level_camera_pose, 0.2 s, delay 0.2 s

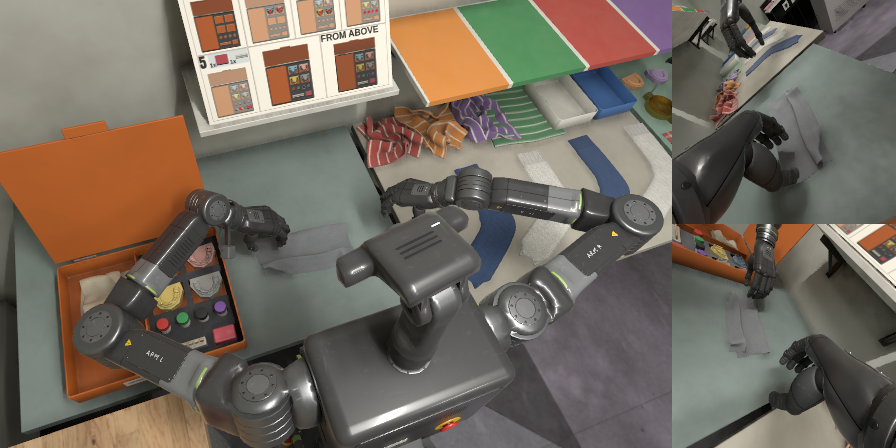R 218 964 600, -10 99 4, -90 -11 42, 45, tips 15 17 125, 21 77 125, 4 77 125, -13 78 122, -28 79 109. L -97 1035 553, 4 100 1, -95 4 -30, 46, tips 15 -17 124, 21 -77 125, 4 -77 126, -13 -77 122, -28 -80 109. Base. Camera 1901, 6 86 51, 100 -7 0
R554741400490599504410489542045t500500500i500500500m500500500r500500500l500500500 L476759388504600501405504470046t500500500i500500500m500500500r500500500l500500500 B500500500

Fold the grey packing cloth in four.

L479766389504600501404504473046t500501500
